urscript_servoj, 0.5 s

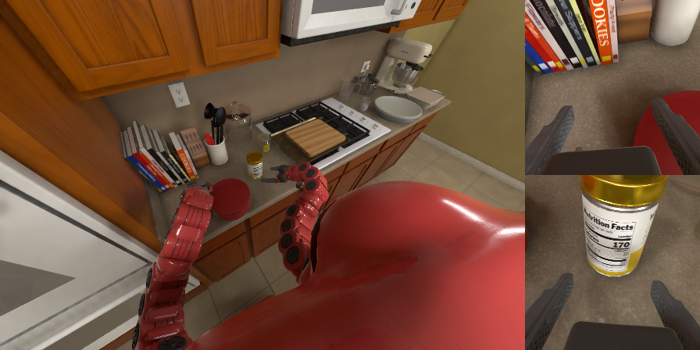R joints 68 6 -22 23 13 -35 -76, 624 -376 47, 75 33 -58, 41 -91 0, 80. L joints -36 7 20 33 15 -36 41, 639 -39 158, 76 -7 -65, -9 -100 0, 80. Torso joints 780. Camera 149 -43 732, 54 -34 -77, -53 -85 0
servoj([1.1869, 0.1040, -0.3850, 0.4040, 0.2211, -0.6062, -1.3234]) # right
rq_move(1) # right
servoj([-0.6235, 0.1288, 0.3523, 0.5709, 0.2652, -0.6283, 0.7143]) # left
rq_move(0) # left
set_torso([0.780])

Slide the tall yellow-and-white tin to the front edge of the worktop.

servoj([1.1427, 0.1436, -0.3988, 0.3249, 0.2012, -0.5123, -1.2664]) # right
